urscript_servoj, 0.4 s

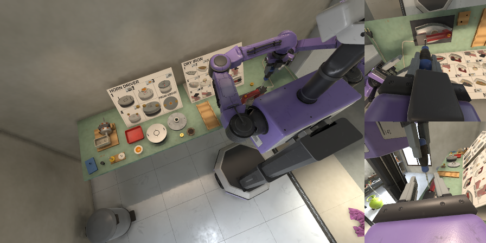R joints 93 71 53 94 142 106 -159, 371 -240 241, -39 92 -6, 92 39 0, 43. L joints 96 -7 92 90 -47 -112 -67, 334 -155 291, -1 1 -100, 36 93 0, 29. Torso joints 843. Base. Camera -103 511 1108, 42 -11 -90, -42 -90 -9
servoj([1.6158, 1.2350, 0.9169, 1.6364, 2.4831, 1.8573, -2.7713]) # right
rq_move(138) # right
servoj([1.6743, -0.1287, 1.6078, 1.5739, -0.8237, -1.9490, -1.1697]) # left
rq_move(177) # left
set_torso([0.843])
set_base([0.000, 0.000, 0.0000])

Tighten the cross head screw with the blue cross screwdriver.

servoj([1.6221, 1.2407, 0.9182, 1.6432, 2.4819, 1.8558, -2.7630]) # right
servoj([1.8942, -0.1341, 1.4537, 1.5783, -0.7290, -1.6947, -0.2851]) # left
rq_move(191) # left
set_torso([0.841])
set_base([0.000, 0.000, -0.0003])
